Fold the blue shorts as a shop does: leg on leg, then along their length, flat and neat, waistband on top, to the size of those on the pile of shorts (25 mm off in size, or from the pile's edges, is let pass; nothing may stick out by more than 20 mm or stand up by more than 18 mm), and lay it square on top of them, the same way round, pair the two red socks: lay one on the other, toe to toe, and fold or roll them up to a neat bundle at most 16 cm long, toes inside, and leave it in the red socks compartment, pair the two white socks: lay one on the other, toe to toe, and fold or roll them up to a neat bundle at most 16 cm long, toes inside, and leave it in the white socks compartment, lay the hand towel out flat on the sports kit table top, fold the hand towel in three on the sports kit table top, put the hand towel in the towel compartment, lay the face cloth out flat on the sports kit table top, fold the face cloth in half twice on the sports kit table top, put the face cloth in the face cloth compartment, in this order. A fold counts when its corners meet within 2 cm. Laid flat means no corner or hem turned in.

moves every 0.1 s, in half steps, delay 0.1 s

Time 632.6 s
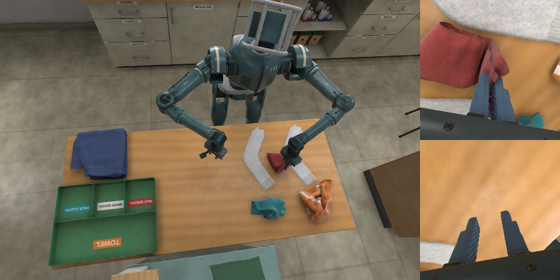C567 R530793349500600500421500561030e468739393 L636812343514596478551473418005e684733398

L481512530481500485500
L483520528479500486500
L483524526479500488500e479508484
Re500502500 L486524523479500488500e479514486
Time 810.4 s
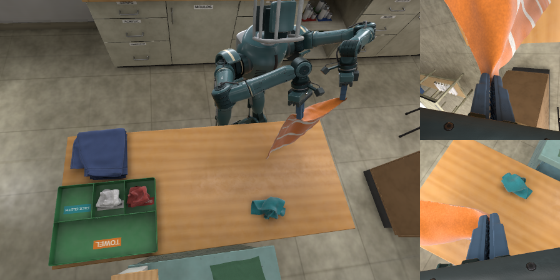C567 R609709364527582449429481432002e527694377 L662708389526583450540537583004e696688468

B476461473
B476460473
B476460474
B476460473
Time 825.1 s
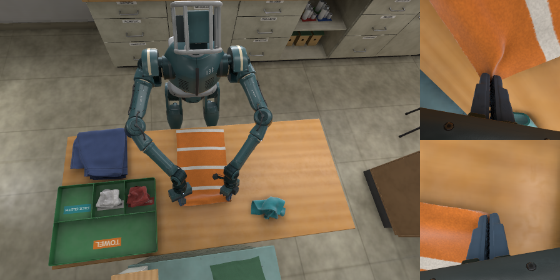C567 R488818288506589455412483455002e435743361 L552818295506589456567529569004e584742379

hold
R501504496 L500504498
R499508490 L501508494
R500512488 L501512494
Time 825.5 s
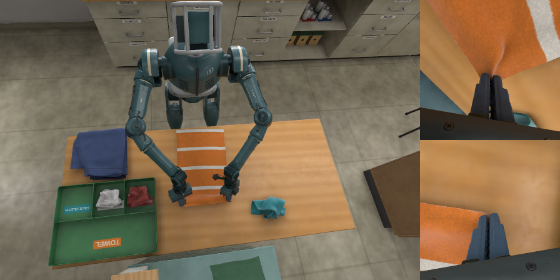C567 R488819287506589455412483455002e435743361 L552819295506589456567529569004e584742379

R500514488 L499514494
R502516488 L501516494
R502516488 L503516494
R501516490 L503518494
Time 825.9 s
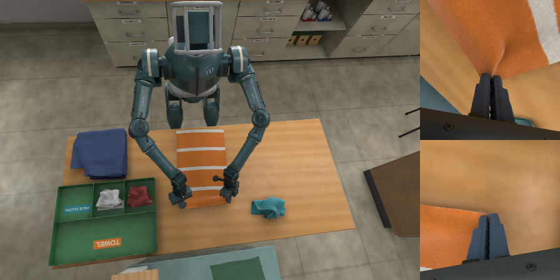C567 R489822285506589455412483455002e438746361 L552822293506589456567529569004e582744378

R499518492498500500500 L501518496
R499520492 L501518496
R499518492496502499500 L502520496
R501514494 L504518499
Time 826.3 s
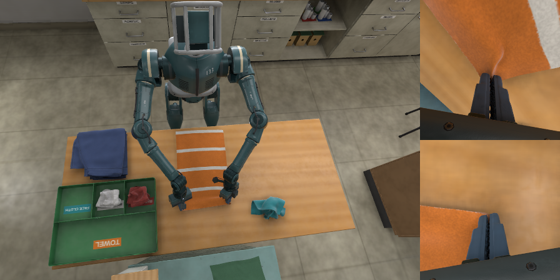C567 R488825283506589455412483455002e441749361 L552825292506589456567529569004e580747378

R500510498 L502512498
R500506500 L500506498
hold
hold
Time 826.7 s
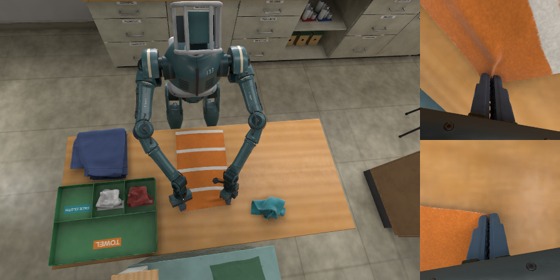C567 R489828282506588454412483456002e442750362 L553828292506589456567529569004e579749378

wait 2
L500502500
hold
L500502502
hold
L500502500
hold
R500500500500500500518 L500502500500500500524
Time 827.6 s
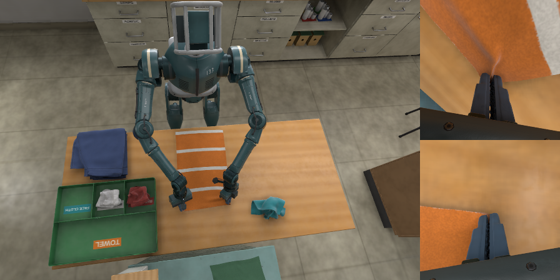C567 R489828282506588454412483456002e442750362 L553828292506589455567529569004e579749378

hold
R500500500
hold
hold
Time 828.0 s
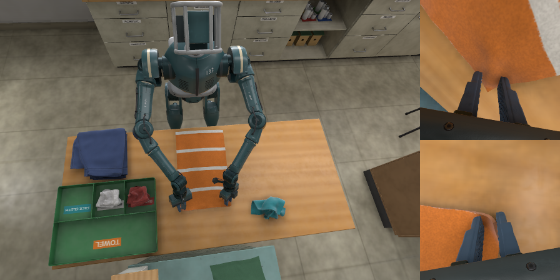C567 R489828282506588454412483456021e442750362 L552827292506589455567530568027e579749378

hold
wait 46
R491500493498500500500 L506502501
R482500486496500499500 L508496499
R475494487496500499500 L510484501
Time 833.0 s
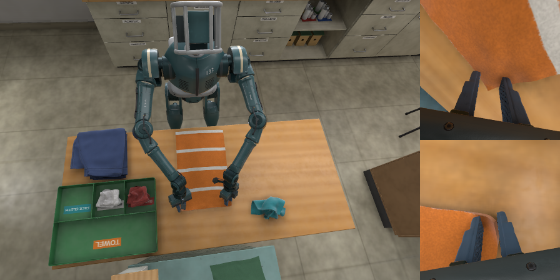C567 R487828281506588453412482456020e442750362 L553827292506589455567529568028e579749378

R475486493 L508470503
R478476499 L507460509
R481474504502502500500 L502460512
R491474507504504499500 L500466512502506498500
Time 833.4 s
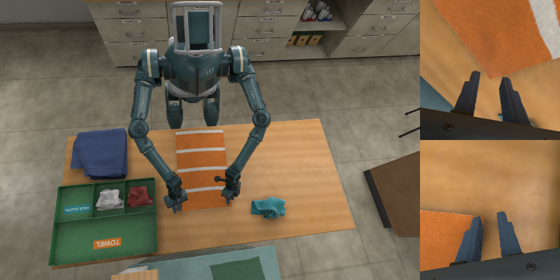C567 R483824280506587452412482456020e437748362 L554821293506589455567529568028e583745379

R497472510506508497500 L498470512507514495500
R498474518508512497500 L499472510509518493500
R499474522511512495500 L499474510507518493500
R503474525509512495500 L499478508507518493500
